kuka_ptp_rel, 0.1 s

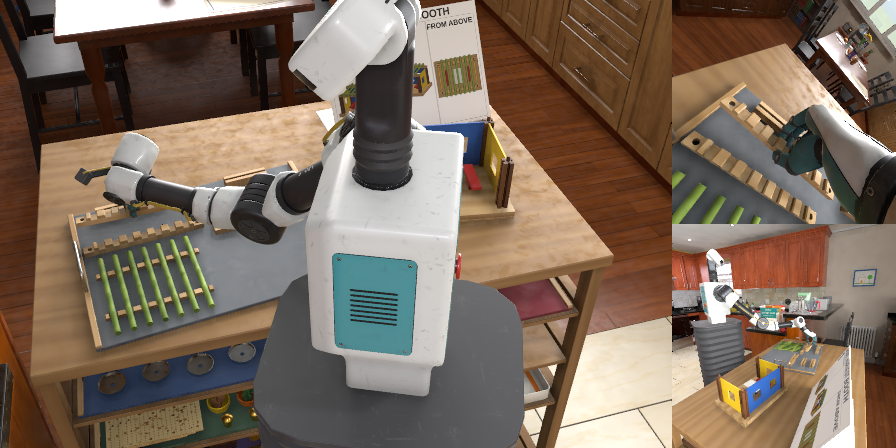R joints 37 20 51 -11 -63 47, 584 -495 60, 0 0 -100, 61 -79 0, 15, tips 16 33 124, 21 64 125, 4 61 125, -13 58 122, -27 59 110. Torso joints 455. Base. Camera -82 699 1076, 14 -76 -64, -99 -17 -2

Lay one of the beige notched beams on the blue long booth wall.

PTP_REL {A1 -0.18, A2 0.94, A3 2.63, A4 2.02, A5 -1.65, A6 -2.66}
GRIP(0.3)
